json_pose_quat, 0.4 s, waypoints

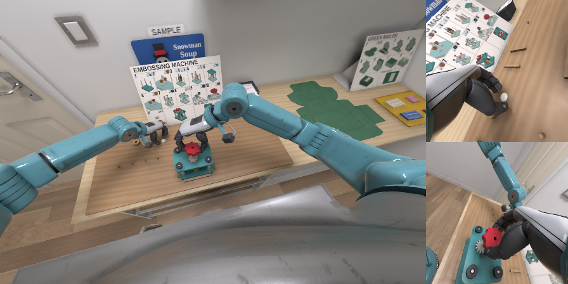R 366 -6 197, -15 15 -98, 39 92 8, 46, tips 15 15 124, 24 76 125, 7 76 125. L 546 133 46, 0 0 -100, -81 59 0, 34, tips 15 -22 124, 24 -71 125, 6 -71 125. Base. Camera 112 -17 622, 52 -13 -85, -24 -97 0
{"right": {"position": [0.366, -0.006, 0.197], "rotation": [0.087, -0.195, -0.975, -0.059], "gripper": 0.046, "thumb": [0.015, 0.015, 0.124], "index": [0.024, 0.076, 0.125], "middle": [0.007, 0.076, 0.125]}, "left": {"position": [0.546, 0.133, 0.046], "rotation": [0.001, -0.452, 0.892, 0.000], "gripper": 0.034, "thumb": [0.015, -0.022, 0.124], "index": [0.024, -0.071, 0.125], "middle": [0.006, -0.071, 0.125]}, "base": [0.000, 0.000, 0.000]}

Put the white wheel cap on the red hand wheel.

{"right": {"position": [0.365, -0.004, 0.191], "rotation": [0.083, -0.198, -0.975, -0.059], "gripper": 0.031, "thumb": [0.016, 0.040, 0.119], "index": [0.023, 0.063, 0.123], "middle": [0.006, 0.064, 0.122]}, "left": {"position": [0.551, 0.132, 0.040], "gripper": 0.028, "thumb": [0.015, -0.027, 0.124], "index": [0.024, -0.068, 0.125], "middle": [0.006, -0.069, 0.125]}}
